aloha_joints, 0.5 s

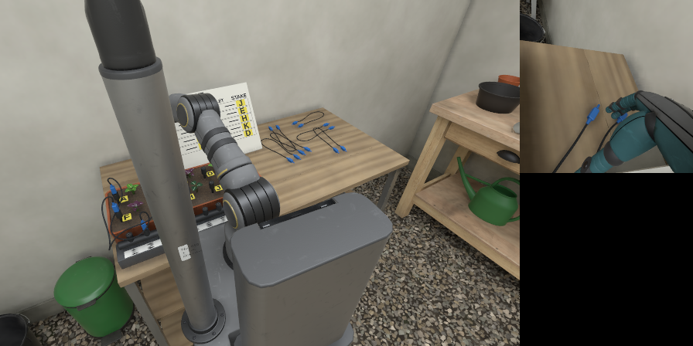R joints -9 55 13 68 -2 36 -21, 593 191 897, -19 -13 -97, 78 58 -23, 81, tips 13 -10 103, 18 88 105, 3 88 105. Torso joints 591. Base. Camera -334 156 1544, 71 -32 -63, -40 -91 0
[-0.153, 0.956, 0.220, 1.180, -0.033, 0.633, -0.371, 1.00, 0.013, -0.010, 0.103, 0.018, 0.088, 0.105, 0.003, 0.088, 0.105, 0.591, 0.000, 0.000, 0.000]

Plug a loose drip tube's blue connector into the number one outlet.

[-0.317, 0.899, 0.018, 1.276, -0.023, 0.482, 0.025, 0.87, 0.013, -0.003, 0.104, 0.018, 0.079, 0.105, 0.003, 0.082, 0.105, 0.591, 0.000, 0.000, 0.000]
